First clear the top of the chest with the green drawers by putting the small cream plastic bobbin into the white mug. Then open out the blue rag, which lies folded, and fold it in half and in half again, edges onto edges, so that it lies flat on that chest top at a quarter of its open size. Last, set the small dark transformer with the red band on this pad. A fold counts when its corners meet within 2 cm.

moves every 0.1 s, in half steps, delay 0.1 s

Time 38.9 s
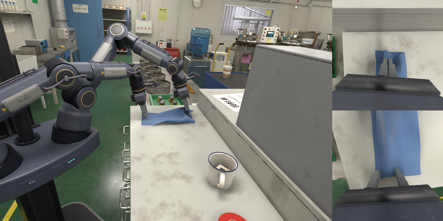C526 R485613467524597502508500400044e415548411 L539603469535594503507500400003e448521491

hold
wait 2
R498500499
hold
R496502499
R497502497
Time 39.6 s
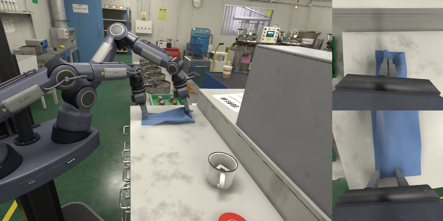C526 R485614467524597502508500400044e415548411 L539603469535594503507500400003e448521491

hold
R498502499
hold
hold
hold
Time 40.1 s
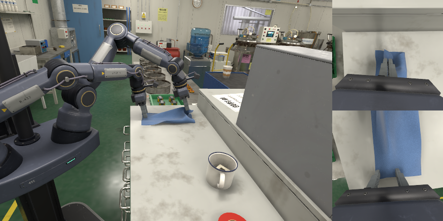C526 R485614467524597502508500400044e415549411 L539603469535594503507500400003e448521491

R497502497500500500490
R499502497500500500490
R499502497500500500490
R496502499
R496502499500500500490
R496502499500500500490
R497502497500500500490
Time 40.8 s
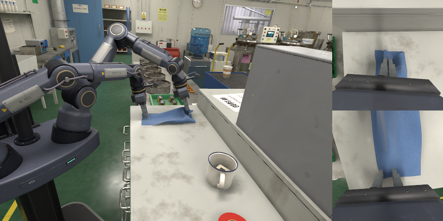C526 R485614467524597502508500400025e416549411 L539603469535594503507500400003e448521491

R497502497500500500490
R496502499500500500492
R498502499500500500492
hold
R496502499500500500495
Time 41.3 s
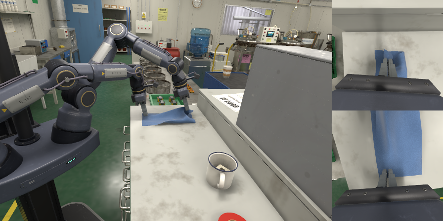C526 R485614467524597502508500400005e416549411 L539603469535594503507500400003e448521491

hold
hold
R496490499500500500540
R497478497500500500540
R504474493501500498540
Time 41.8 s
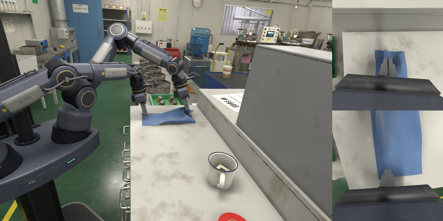C526 R485612467524597502508500400000e415549411 L539603469535594503507500400003e448521491

R511482487501500498540
R515496486500500500540
R513508487500500500540
R507518492500500500527
R499520496
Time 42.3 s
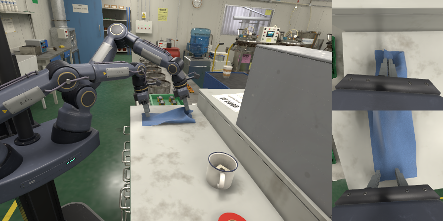C526 R489612464524597502508500400055e417550409 L539603469535594503507500400003e448521491

R496516499
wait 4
R496502499
R496504499
hold
hold
R498504499500500500490
R499504497500500500490
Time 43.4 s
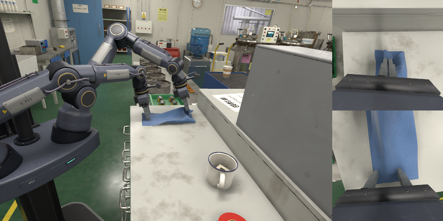C526 R489614464525597502508500400054e418551410 L539603469535594503507500400003e448521491

R499504497500500500490
R496504499
R496504499500500500490
R496504499500500500490
R496504499500500500490
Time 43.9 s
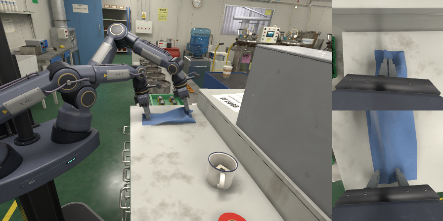C526 R489614464525597502508500400045e418551410 L539603469535594503507500400003e448521491

R496506499500500500490
R494504498500500500490
R496504499500500500490
R496506499500500500490
R496504499500500500490
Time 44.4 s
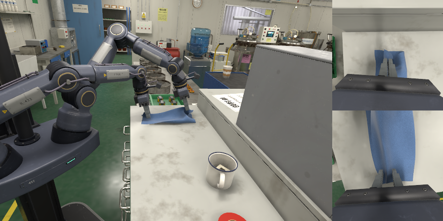C526 R489614464525597502508500400025e418550409 L539603469535594503507500400003e448521491

R496504499500500500490
hold
R496506499499500502492
R496506499499500502492
hold
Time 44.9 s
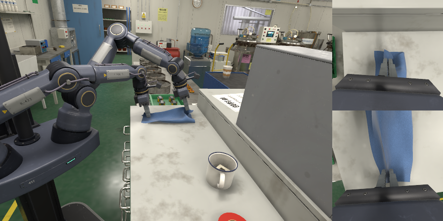C526 R489614464525597502508500400007e418551410 L539603469535594503507500400002e448521491

hold
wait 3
R494504498500500500540
R496504499500500500540
R497504497500500500537
R494502498
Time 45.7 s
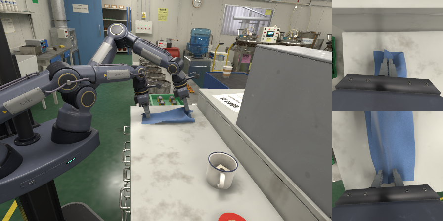C526 R489614465524597502508500400043e418551410 L539603469535594503507500400003e448521491

R494502498
R496502499
hold
R496504499
hold
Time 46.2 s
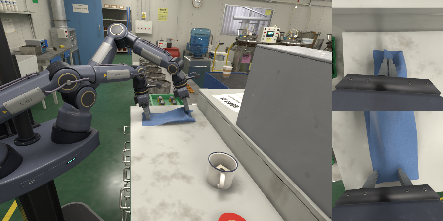C526 R489614464524597502508500400058e418551410 L539603469535594503507500400003e448521491

R497504497
hold
R496502499
hold
hold
R497502497
hold
R496504499
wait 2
R496476499 L498496499
R497448497 L498490499
R494422494 L498478493
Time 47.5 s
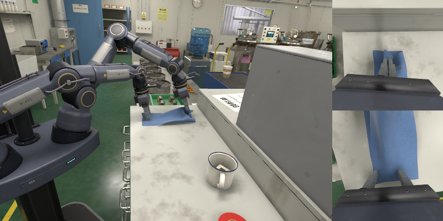C526 R489611464524597502508500400058e417550409 L539602469534594503507500400003e448520491

R490412486 L497464484
R488406479 L497452476
R487408475 L500448468497500501500e503498499
R485422468 L503448459e511508506
R485440463 L504454451e516506497
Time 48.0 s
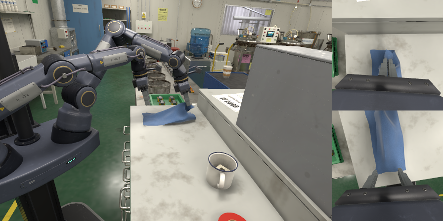C526 R488588460524597502508500400058e415541406 L539592463534594502507499400003e448519489

R484454459 L506456437e520500483
R485464457 L505460432e526500479
R485472461 L505468441
R487480470 L505476453
R490488484 L502486475
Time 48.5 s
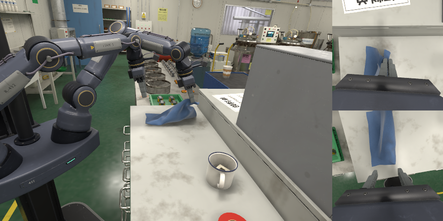C526 R485578450524597502508500400058e411527397 L541583448534594502507499400003e454518484

hold
L496498501
hold
hold
hold
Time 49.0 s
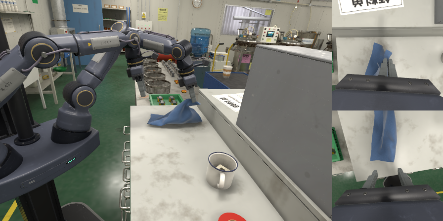C526 R484577449524597502508500400058e410527397 L542582446534594502507499400003e454518484

hold
L496498499
hold
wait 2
R510518508501504492494
R527538515499510483500
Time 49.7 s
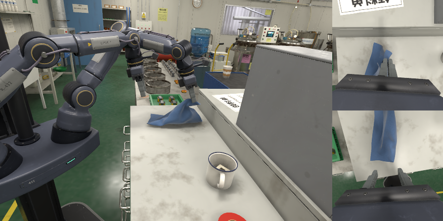C526 R485578450526596502507500400058e410527397 L542582446534594502507499400003e454518484

R537556521497514476500
R545562523499516470500
R547564524500516468500
R545562523499516470500
R538552519500514475500
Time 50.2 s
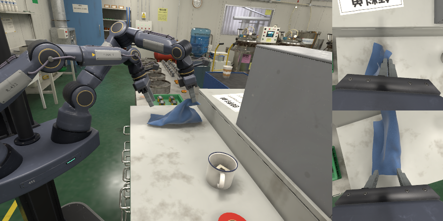C526 R497595456548587495492499400052e410535407 L542582446534594502507499400003e454518484

R527534515500508481500
R513518506500504487500
hold
R496498499
hold
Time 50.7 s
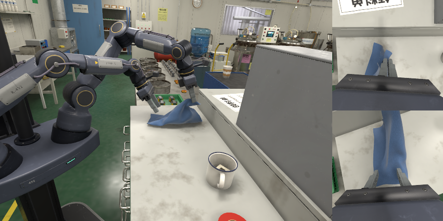C526 R501600458556583493488500401052e410539410 L542582446534594502507499400003e454518484

hold
R510518501
R522536503502502501500
R524548504 L498498499
R518540504500500500500
R511536499
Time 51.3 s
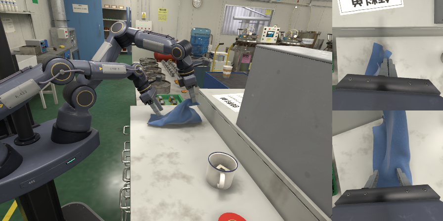C526 R506607459555583493487500401052e414549412 L542582446534594502507499400003e454518484

R504530499
R500518500
hold
R496498499
hold
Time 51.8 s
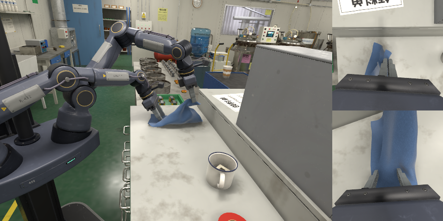C526 R507613459555583493488500401052e415552412 L542582446534594502507499400003e454518484

hold
hold
hold
R496500499
hold
R499500497
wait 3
R496498499500500500490
R496500499500500500490
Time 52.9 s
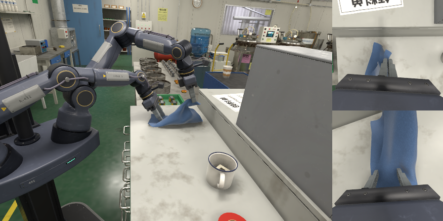C526 R507613459555583493488500401052e416552412 L542582446534594502507499400003e454518484

R498500499500500500490
R498500499500500500490
R496500499500500500490
R496500499500500500490
R497500497500500500490
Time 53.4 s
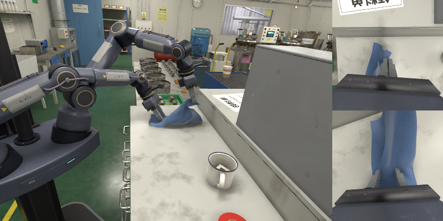C526 R508613459555583493488500401037e416552412 L542582446534594502507499400003e454518484

R497500497500500500490
R496498499500500500490
R496500499500500500490
R496500499500500500490
R496500499500500500490
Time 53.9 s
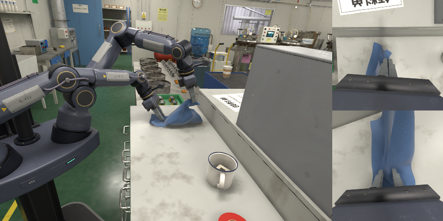C526 R508613459555583493488500401022e416552412 L542582446534594502507499400003e454518484

R496500499500500500490
R496500499500500500492
R498500499500500500494
hold
R496498501500500500495
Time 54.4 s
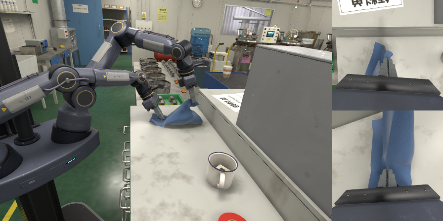C526 R508613459555583493488500401004e416553412 L542582446534594502507499400003e454518484

hold
hold
hold
hold
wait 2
R490474486502498501500 L500490494
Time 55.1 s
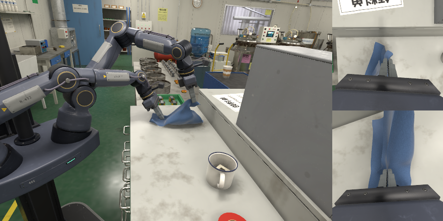C526 R508613459555583493488500401002e416553412 L542582446534594502507499400003e454518484

R483448474502494501500 L502482488
R480424464501492503500 L503476484
R478420459499490502500 L504474482503500499500
R479418455499490502500 L506474481503502499500
R480418451499490502500 L508472475
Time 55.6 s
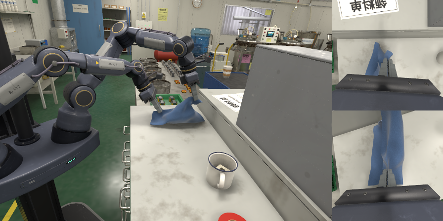C526 R504596450554584498495501400002e411532403 L544576442534594502506500400003e456518481

R486422447501488504500 L509470471
R490426442500486506500 L511470466501498498500
R494432435498486506500 L512470462501496498500
R495434431499486504500 L514468458501496498500
R496436429499484504500 L514466456499494497500
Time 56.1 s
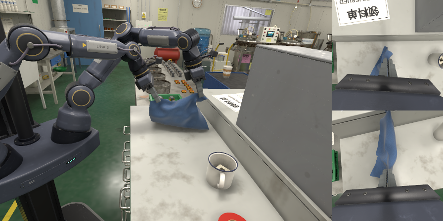C526 R502577435551586504507500400002e407518388 L547569433535594503508500400003e463520476

R498438430501484504500 L514468456499494496500
R498440428499484504500 L512468456501496496500
R499442426499484504500 L513468454501496496500
R502446425498486506500 L512468449501494498500
R505452422498486506500 L513468447501492498500
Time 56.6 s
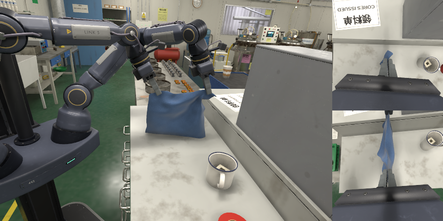C526 R502564418547588510520500402002e406512374 L551562423537593505512500401002e469521469

R508460418499486504500 L512470443501488496500
R509468415499486504500 L511470440501486496500
R510470411499486504500 L510470438501486496500
R512472413498486506500 L510472438501486498500
R512472413498486506500 L510472438499486497500
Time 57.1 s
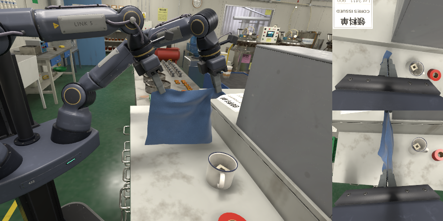C526 R506553393541590515534500406002e409512358 L556554406538592510525501403002e479524450

R512476418499486504500 L509472440501486496500
R509478429499488502500 L505476451501488496500
R504484449499492502500 L502482463501492498500
R501490473 L499490483
hold
